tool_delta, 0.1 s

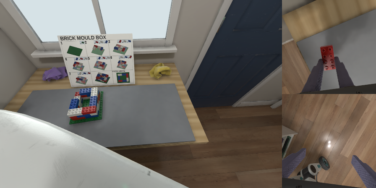R 539 409 -77, 0 100 0, 39 0 -92, 128. L -584 457 174, 0 100 1, 17 -1 98, 30. Base. Head 22 51. Camera 530, 0 78 63, 100 0 0

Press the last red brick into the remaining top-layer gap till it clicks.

R500500500 L479524464500499518491 B500500500 E499500
